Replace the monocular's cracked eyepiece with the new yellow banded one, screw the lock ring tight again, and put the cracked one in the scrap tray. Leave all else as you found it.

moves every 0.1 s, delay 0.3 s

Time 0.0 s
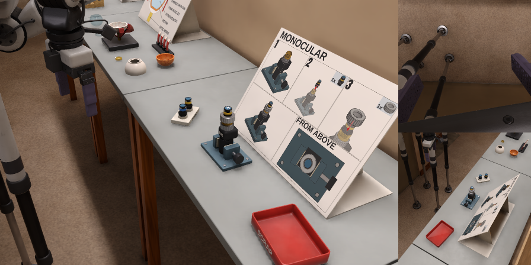C533 R436603439500600500566500425110e453555528

hold
B500498500
B500494500
B500488500
B500482500
B500476500
B500471500
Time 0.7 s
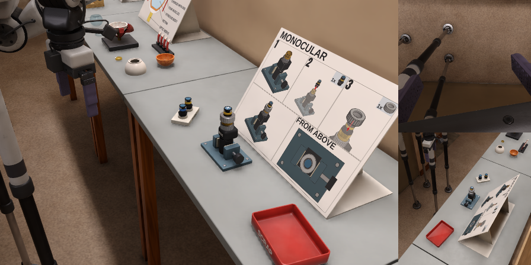C533 R437603438500600500566500425110e454555527

B500466500
B500463500
B500461500
B500459500
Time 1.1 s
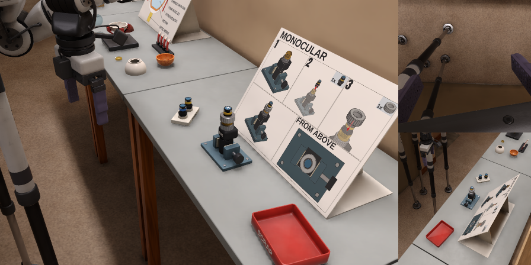C533 R444603430500600500566500425110e460555520

B500458500
B500459500
B500460500
B500462500
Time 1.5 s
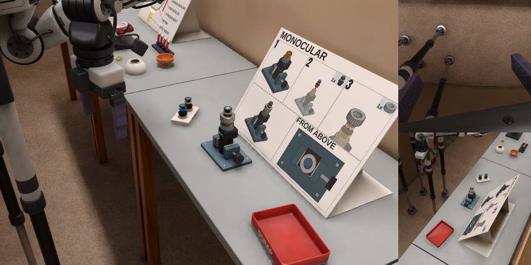C533 R456603417500600500566500425110e471555507

B500464500
B500468500
B500473500
B500478500
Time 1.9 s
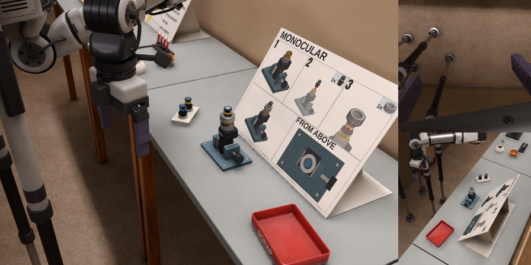C533 R467604404500600500566500425110e483555494

B500483500
B500489500
hold
hold
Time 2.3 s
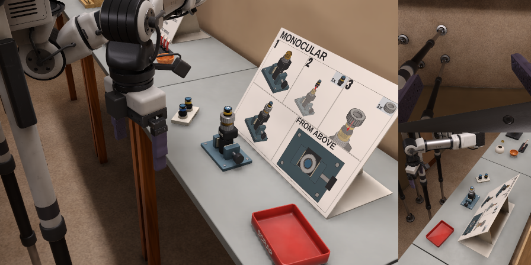C533 R474604396500600500566500425110e491555485

hold
hold
hold
hold
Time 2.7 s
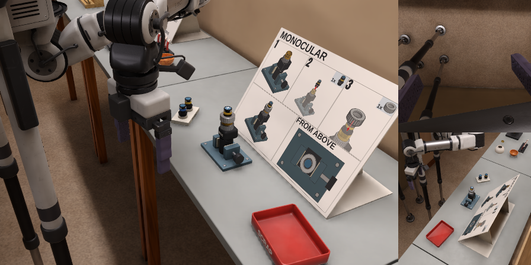C533 R475603395500600500566500425110e493555483

hold
R505501509500502500500
R510502518500505500496
R514501525500506500500
R516501529500507500493
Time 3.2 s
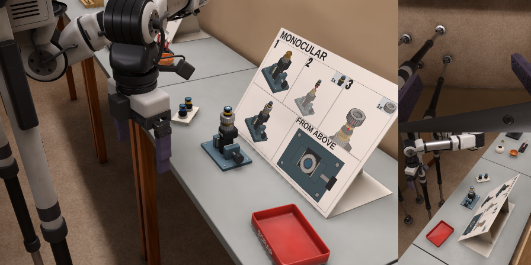C533 R475603394500600500566500425110e492555483

R518501533500508500500
R520501536500509500496
R521502538501510500500
R522502539501510500496
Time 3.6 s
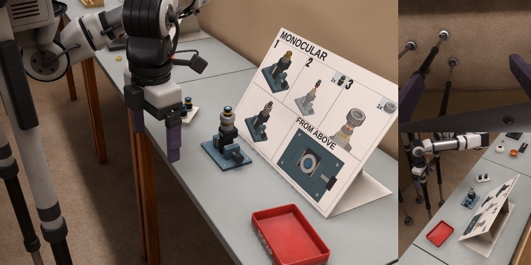C533 R481604404500600500560500420103e492558493

R523502539500510500500
R523503539500510500500e482501536
R522504539501510500500
R520503538501509500495
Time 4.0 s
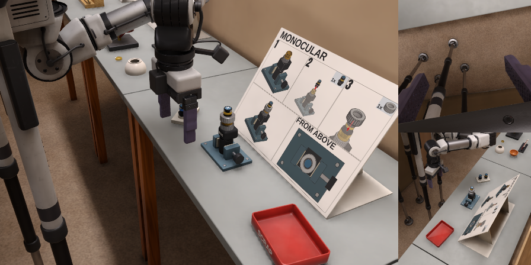C533 R490605420500600500547500412095e489564509

R518503534500508500500e484505526
R517502531500508500500e480492523
R514501527501507500500
R512500522501505499500
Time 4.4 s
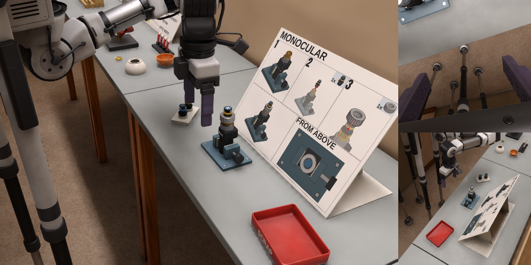C533 R500606437500600500534500406090e482567524

R507500512500503499500
R502500504500501500503
R500500500
hold
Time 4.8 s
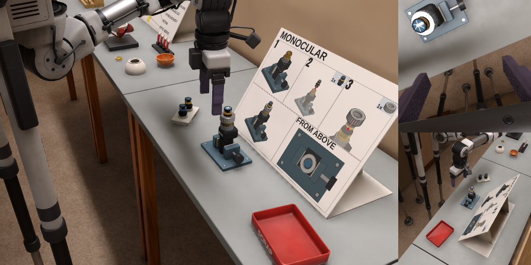C533 R506607448500600500524500403090e476566532

R500500500500500500495
hold
hold
R501501502500503500500
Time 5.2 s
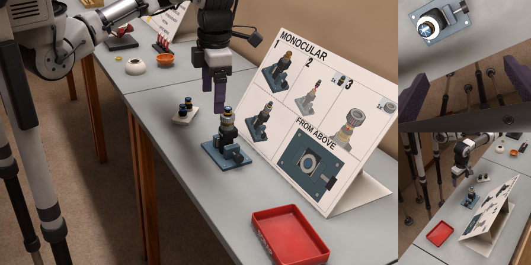C533 R507607449500600500523500403093e476566532

R503503504500507500495
R505504505500510500500e498502503
R505504506500511500496e495497504
R505504507500513500500
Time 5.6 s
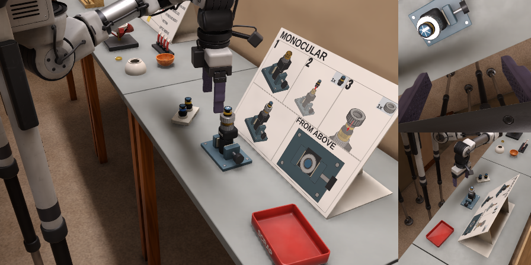C533 R507607450500600500521500402088e476567533

R505504508500514500496
R506505508500515500500
R506506509500516500496e496501505
R506506509500517500500
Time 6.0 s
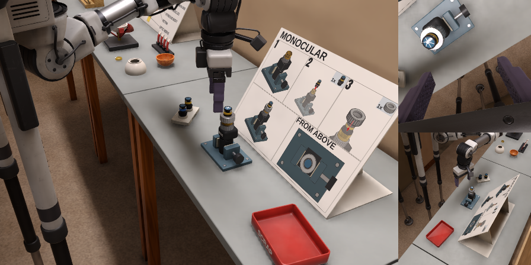C533 R509608452500600500505500400079e474567534

R506506509500517500495e496503505
R506506509500517500500e495499505
R506506510500517499497e492492505
R506505509500516499500
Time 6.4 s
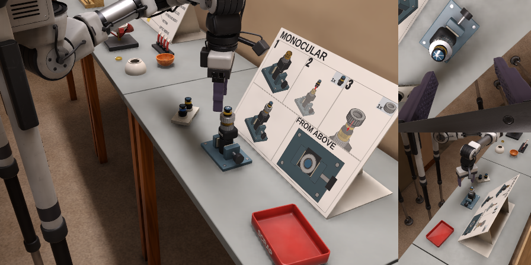C533 R512611456500600500481500402071e473569536

R506505508500514500497
R505505507500513500500
R504504507500512500497
R504503506500510500500
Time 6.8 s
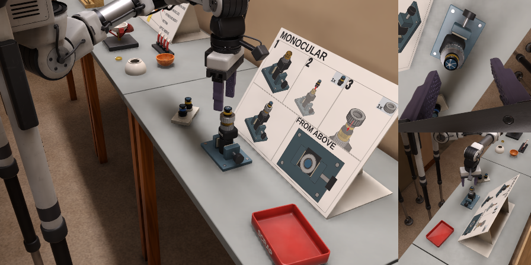C533 R514613460501600500457500410063e471569538

R503503505500508500500
R501503502500505500500
hold
R500500500
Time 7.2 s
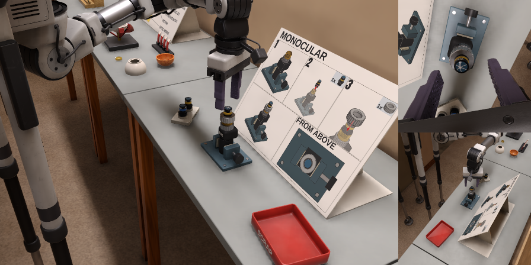C533 R516615463500600500441500419057e470572540

hold
R500500500500500500503
R500504500
R500508500500500500497
R500512500
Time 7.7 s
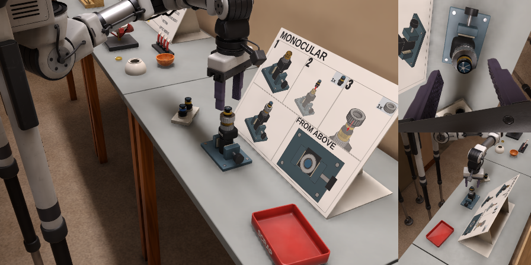C533 R517616464500600500438500422057e470572540

R500514500500500500492
R500515500
R500514500
R500512500
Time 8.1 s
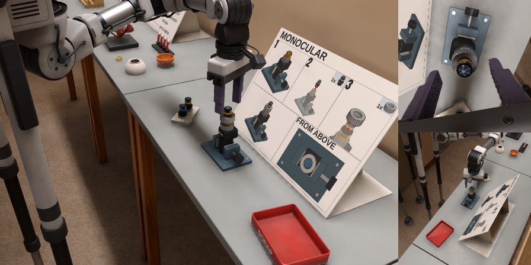C533 R517619464500600500438500422060e470574540

R500511500
R500507500
hold
R500500500500500500503
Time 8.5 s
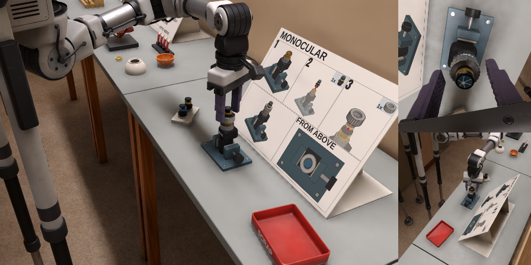C533 R517625464500600500438500422052e470577541

R500500500500500500460
R500500500500500500460
R500500500500500500460
R500499500500500500460
R500499500500500500461
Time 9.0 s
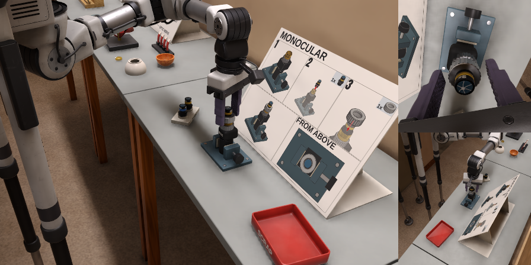C533 R517627464500600500438500422052e471578541

hold
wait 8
R500499500500492500500
R500498501500483500500
R500498501500476500500
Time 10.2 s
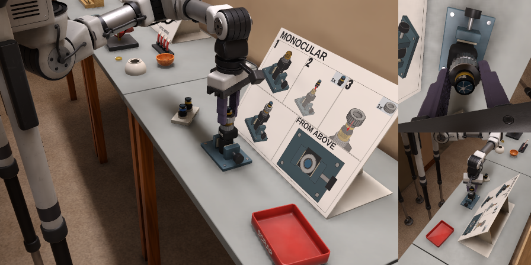C533 R517627464500600500438500422035e471578541

R500498501501472500500
R500498500501468500500
R501498500500466500500
R500498501500464500500
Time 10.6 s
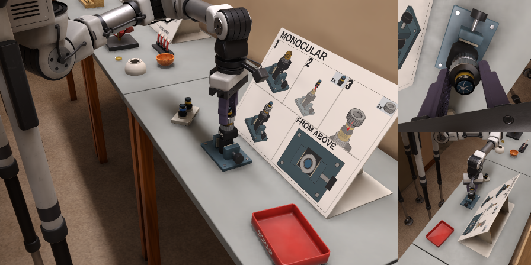C533 R517627464500600500455500411035e470577541

R500498501500462500500
R500498501501460500500
R500498501501459500500
R500498501500458500500
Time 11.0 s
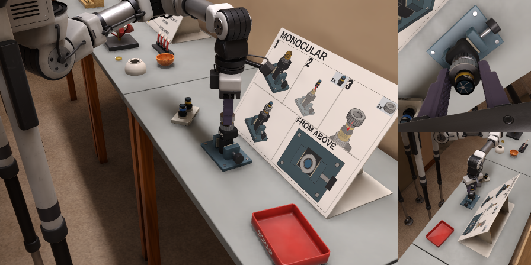C533 R517627464500600500503500400035e470573541

R500499501500458500500
R501498500500459500500
R501498500500461500500
R501498500500463500500
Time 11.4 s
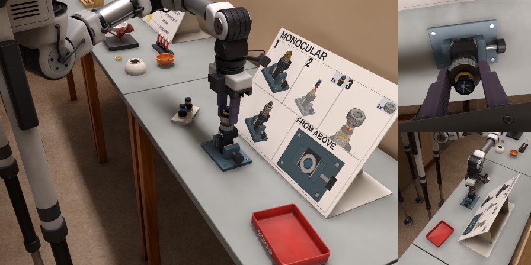C533 R517627464500600500560500420035e469569540

R501498500500465500500
R500498501500468500500
R500498501500471500500
R501498501500475500500
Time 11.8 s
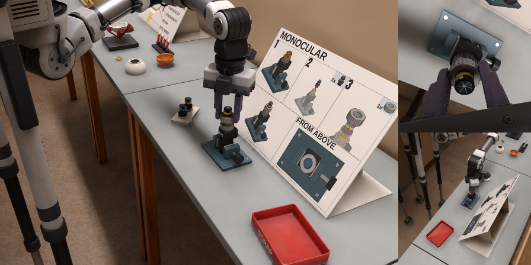C533 R517627464500600500594500466035e468565540

R501498500500480500500
R501498500500488500500
hold
hold
